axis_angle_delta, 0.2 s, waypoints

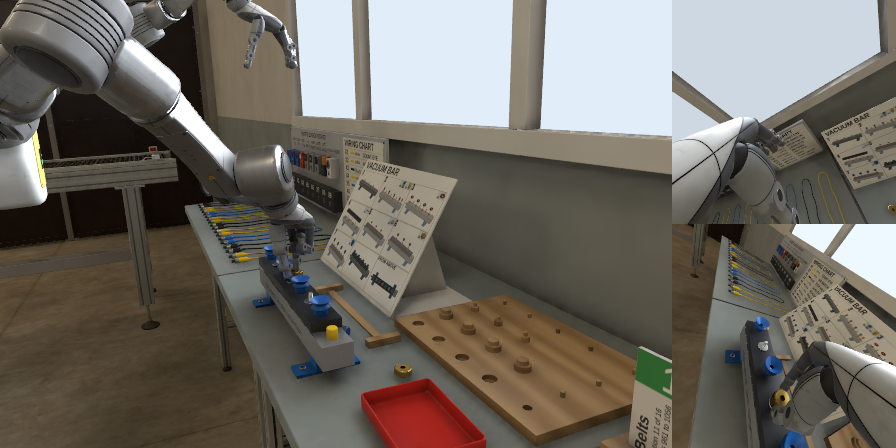R 496 -418 101, 0 0 -100, 78 62 0, 11, tips 16 33 134, 17 71 135, 7 48 68, -11 47 60. L 674 -30 506, 0 0 -100, -100 0 0, 104, tips 9 10 133, 25 -112 135, 6 -113 135, -11 -113 131. Camera 85 -1242 415, 51 82 -24, 84 -54 -5

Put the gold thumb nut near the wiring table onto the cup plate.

right position: 0.0 0.0 -0.1; rotation: 0.01 0.02 -1.00 4.5; gripper: 0.0; thumb: -0.4 1.1 -0.3; index: 0.2 -1.2 -0.3; middle: 0.0 -0.1 0.0; ring: 0.0 -0.1 0.0
left position: 0.0 0.0 0.0
